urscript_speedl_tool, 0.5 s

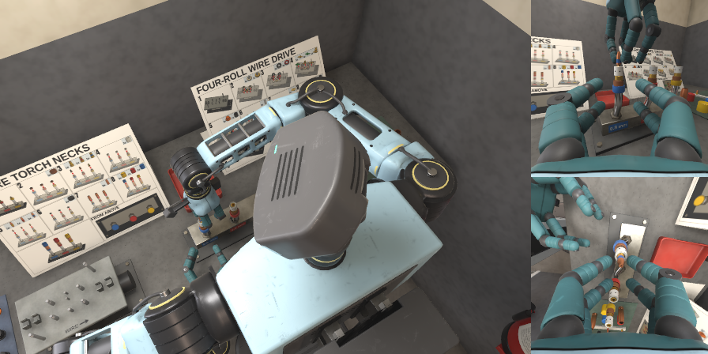R -166 898 416, 0 100 1, -62 -1 79, 18, tips 18 -17 131, 19 17 131, -19 17 131, -19 -17 131. L -173 959 336, -11 -22 97, 99 0 11, 42, tips 19 29 131, 19 -30 132, -19 -29 131, -19 29 131. Base. Camera 1079, -2 86 50, 100 2 0

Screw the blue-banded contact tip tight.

speedl(in_tool([0.005, 0.026, 0.001, 0.00, 0.01, -1.43]), a=5) # right
rq_move(214) # right
set_thumb([0.000, 0.000, 0.000]) # right
set_index([0.000, 0.000, 0.000]) # right
set_middle([0.000, 0.000, 0.000]) # right
set_ring([0.000, 0.000, 0.000]) # right
speedl(in_tool([0.000, 0.000, 0.000, 0.00, 0.00, 0.00]), a=5) # left
rq_move(159) # left
set_thumb([0.000, 0.000, 0.000]) # left
set_index([0.000, 0.000, 0.000]) # left
set_middle([0.000, 0.000, 0.000]) # left
set_ring([0.000, 0.000, 0.000]) # left
set_base([0.000, 0.000, 0.000])
